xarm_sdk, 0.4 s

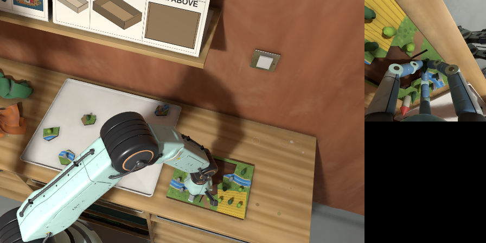R 330 -368 44, 0 0 -100, -32 95 1, 12, tips 0 -15 147, 11 7 147, -13 7 146. Base. Camera -83 -381 1200, 51 10 -85, 27 -96 4
arm.set_servo_cartesian([329.6, -367.8, 43.7, 179.7, -0.1, -161.3])
arm.set_gripper_position(72)
arm.move_thumb(0.0, -14.8, 146.5)
arm.move_index(11.2, 6.6, 146.7)
arm.move_middle(-12.8, 6.6, 146.4)
base.move(0.0, 0.0, 0.0)

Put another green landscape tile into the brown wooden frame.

arm.set_servo_cartesian([329.6, -367.8, 42.7, 179.7, -0.1, -161.3])
arm.set_gripper_position(192)
arm.move_thumb(0.0, -24.2, 146.4)
arm.move_index(20.6, 11.8, 146.6)
arm.move_middle(-21.6, 12.0, 146.3)
base.move(-0.1, 0.0, 0.0)
